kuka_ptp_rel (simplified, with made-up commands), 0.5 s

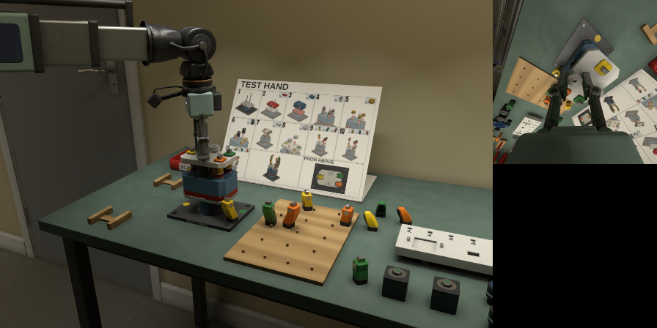R joints 35 86 71 71 0 -86 -167, 544 -342 168, 0 0 -100, 74 67 0, 25. Torso joints 706. Base. Camera -176 -850 456, 82 45 -35, 47 -88 -2

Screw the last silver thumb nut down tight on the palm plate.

PTP_REL {A1 0.11, A2 -0.09, A3 -0.4, A4 -0.4, A5 0.01, A6 0.10, A7 51.24}
GRIP(0.0)
